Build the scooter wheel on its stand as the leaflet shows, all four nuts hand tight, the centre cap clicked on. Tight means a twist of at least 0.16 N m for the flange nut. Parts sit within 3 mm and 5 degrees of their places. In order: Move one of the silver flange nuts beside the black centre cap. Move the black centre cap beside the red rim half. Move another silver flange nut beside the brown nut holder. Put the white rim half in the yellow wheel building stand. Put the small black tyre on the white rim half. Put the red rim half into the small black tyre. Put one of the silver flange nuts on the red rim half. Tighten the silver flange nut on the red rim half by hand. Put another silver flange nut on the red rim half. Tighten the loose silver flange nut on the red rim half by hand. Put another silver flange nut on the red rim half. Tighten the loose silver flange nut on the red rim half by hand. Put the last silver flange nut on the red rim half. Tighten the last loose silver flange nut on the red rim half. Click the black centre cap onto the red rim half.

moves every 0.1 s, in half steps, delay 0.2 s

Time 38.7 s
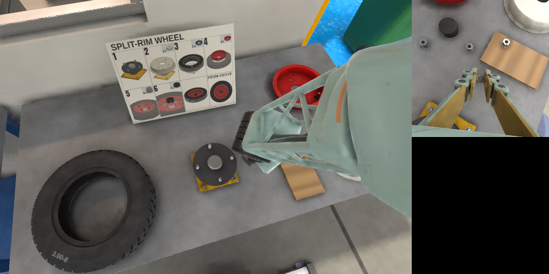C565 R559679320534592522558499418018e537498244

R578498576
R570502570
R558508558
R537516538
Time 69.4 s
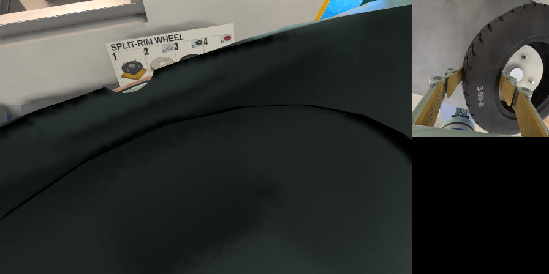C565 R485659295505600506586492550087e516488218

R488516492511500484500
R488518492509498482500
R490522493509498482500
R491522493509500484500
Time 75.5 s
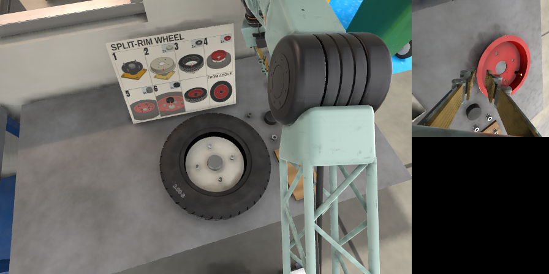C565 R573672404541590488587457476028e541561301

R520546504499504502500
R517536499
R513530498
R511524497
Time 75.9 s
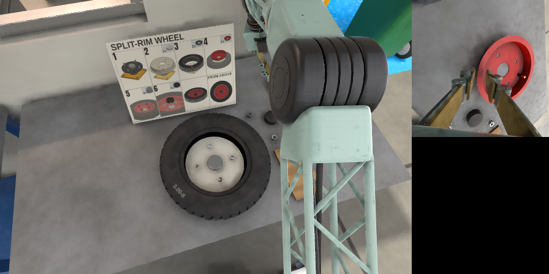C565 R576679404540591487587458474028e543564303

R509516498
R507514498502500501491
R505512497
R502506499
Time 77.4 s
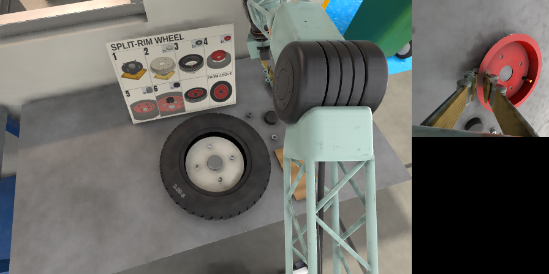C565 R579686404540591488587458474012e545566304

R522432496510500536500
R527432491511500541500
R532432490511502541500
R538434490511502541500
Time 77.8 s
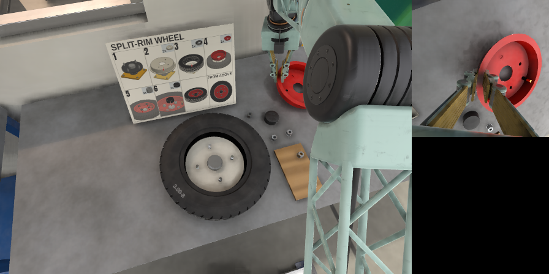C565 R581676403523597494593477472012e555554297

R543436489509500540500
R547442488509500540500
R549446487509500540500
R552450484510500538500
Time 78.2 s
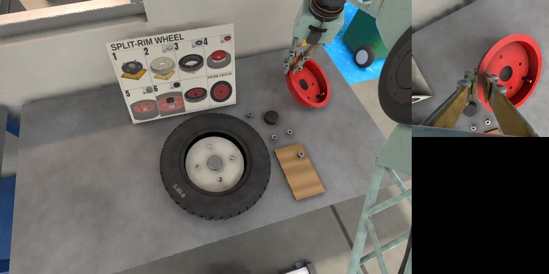C565 R588663401493600503596507472012e572543288

R556454485510500538500
R559458483510502538500
R559462483508500538500
R550456485506500529500
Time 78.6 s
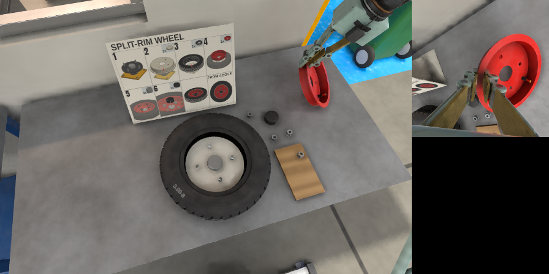C565 R599652397465593511589537474012e590541281

R534452491505500520500
R521450493504500509500
R514458496503500505500
R507476498
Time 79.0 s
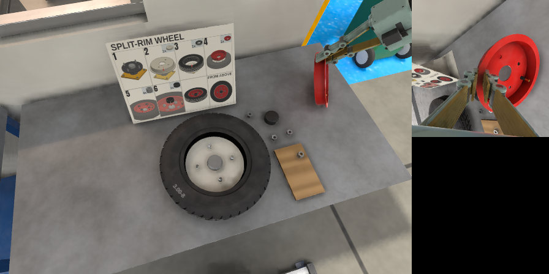C565 R609644394444581517578558476012e605545278

hold
R500496500
hold
hold
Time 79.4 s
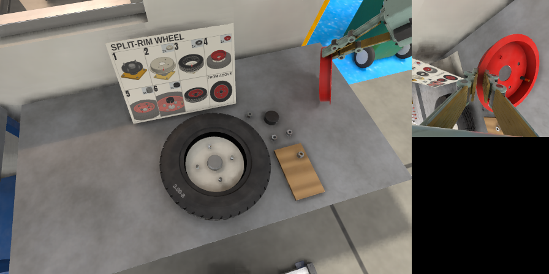C565 R611639394442579518576561477012e607544277

R502494501499500498500
R495486496499498498500
R482472489501496498500
R469454477501490498500
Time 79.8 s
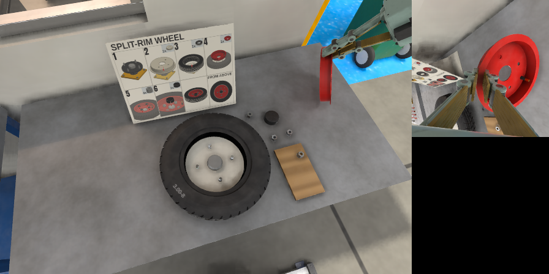C565 R611638394442580517576560477012e607545277

R460438466499482498500
R452438457499474498500
R445442453498468499500
R439452450498466501500
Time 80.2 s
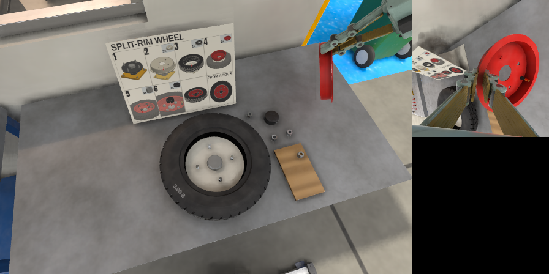C565 R603629389442580512579560485012e603539274

R434464446498466501500
R431474443499466502500
R430482440498468499500
R432488441496468499500
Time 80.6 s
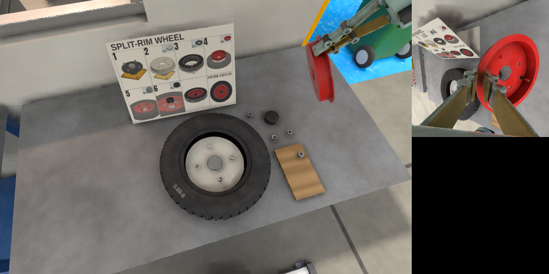C565 R589620377440580498580560504012e596533272

R429490442496466499500
R432492441498466499500
R430492440498468499500
R432490439498468499500
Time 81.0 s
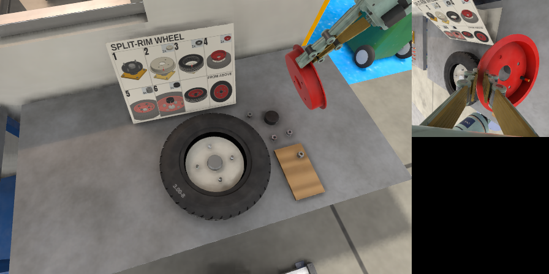C565 R574618365442580483577560523012e586526270

R432490441498466499500
R430490440498466499500
R432492441499466498500
R432492441498466499500
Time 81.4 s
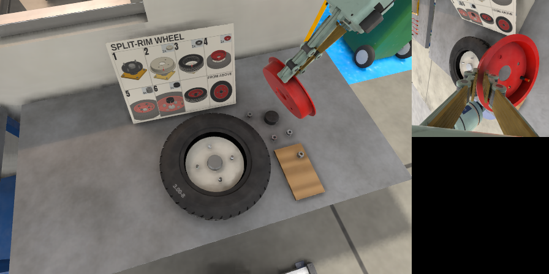C565 R558617352448580470569560541012e575519267

R432490441498466499500
R433492442498466499500
R433490442498466499500
R435490444498466499500
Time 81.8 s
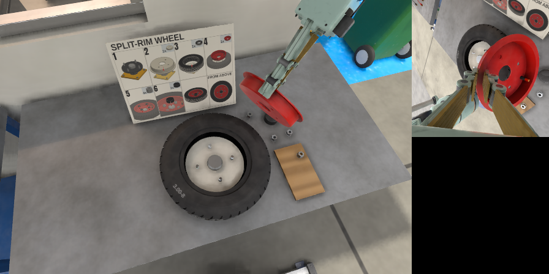C565 R543616339457580458557560556012e564514264

R434492446500466500500
R436492447500468500500
R438490447500468500500
R442492454498472499500
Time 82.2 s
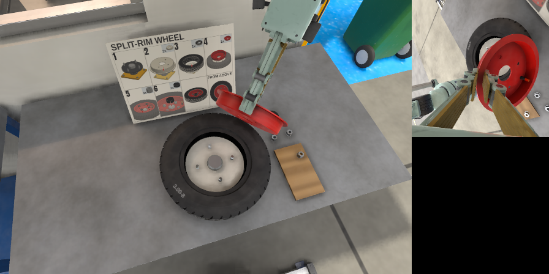C565 R529615327470580448541560569012e551510260

R446492462498478499500
R456494471499488502500
R469494479499496502500
R482494489500500500500
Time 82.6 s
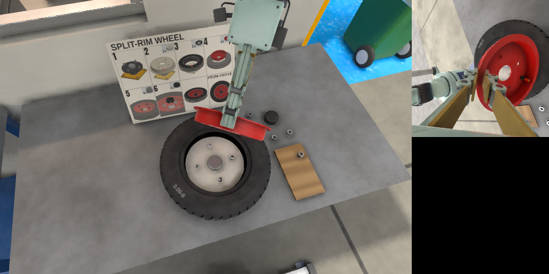C565 R516614318481580443527560575012e540506255

R493496496
hold
R502496501502500501500
hold
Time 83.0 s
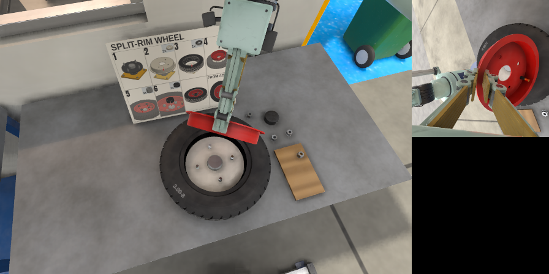C565 R513614315481580442526561575012e538505254

R499506498504500499500
R497524495506500500500
R495534488509500498500
R495538482514502496500
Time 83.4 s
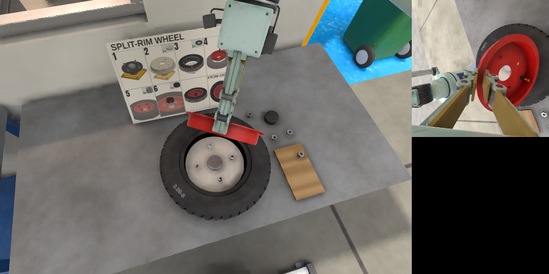C565 R513616315481580444526559576012e538504253

R493534473521502493500
R491528466526500491500
R488522463528500489500
R487524465528500489500
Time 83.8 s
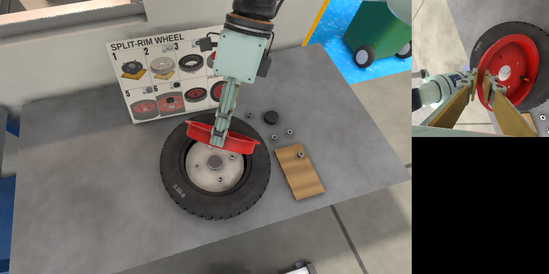C565 R511625310482586452528551581012e537500247

R489528466527498491500
R488530468526500491500
R490532468526500491500
R492534471525500493500
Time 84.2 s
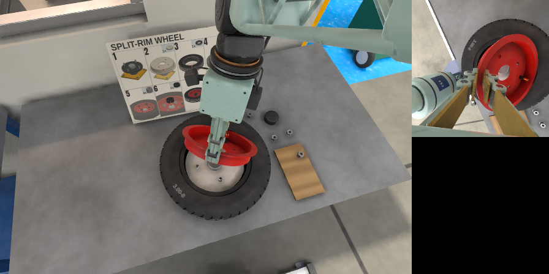C565 R508632302490595472531530590012e534490229

R491536473525500493500
R493538475523500492500
R492538477523500492500
R493540479523500492500
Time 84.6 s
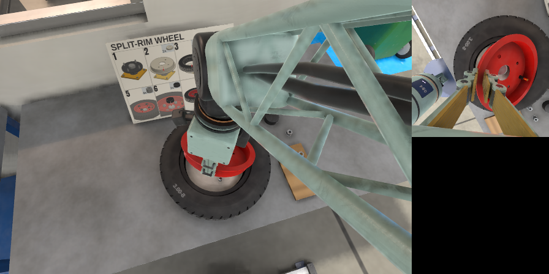C565 R506641295497600493533508594012e532483213

R495536482519500493500
R498528487514500496500
R498516493507500498500
hold
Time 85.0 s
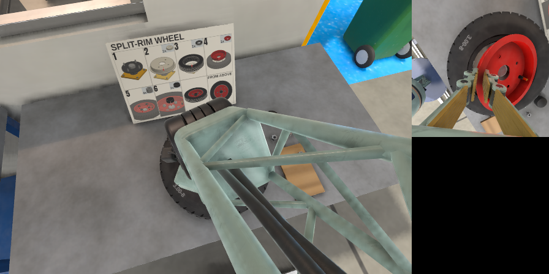C565 R504650291504599512532488594012e529481205

R501498498496500501500
R501498498
hold
R498500499502500501500
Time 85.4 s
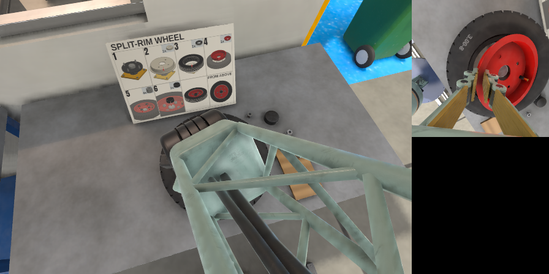C565 R504652290504599513532487594012e528481204

R499502498502500499500
R499506498505500497500
R499510496507500496500
R500510494509498496500
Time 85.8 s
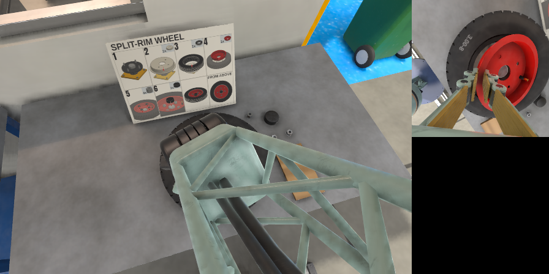C565 R504653290504599515533484593012e528481204

R498510493509498496500
R497508495505498495500
R497506497503500497500
R497504497502498499500
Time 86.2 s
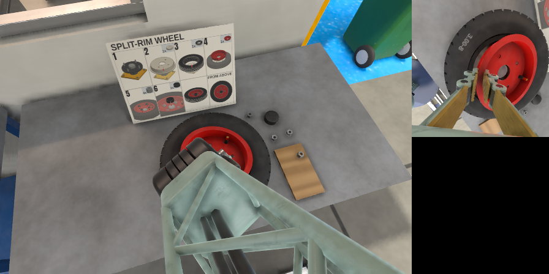C565 R504656289507597523532476592012e527480202

R499502498504498499500
R501504498506498500500
R499506498507500498500
R499506496507500498500
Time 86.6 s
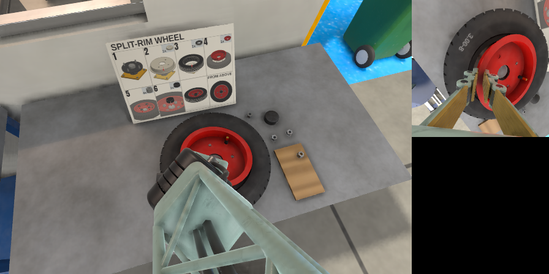C565 R504657289509596526531473591012e525481203

R499506498507500498500
R499506498
R499506498504502499500
R501508498504500499500
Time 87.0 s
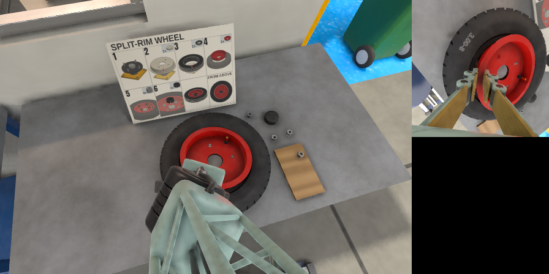C565 R503659288510595530530468590012e523481203

R499512496504500499500
R499512498505500497500
R499512498
R499508498501500498500
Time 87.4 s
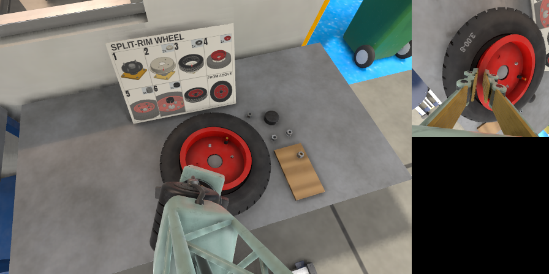C565 R503661288510593534531464588012e522481204

hold
hold
hold
R501500498500500500505
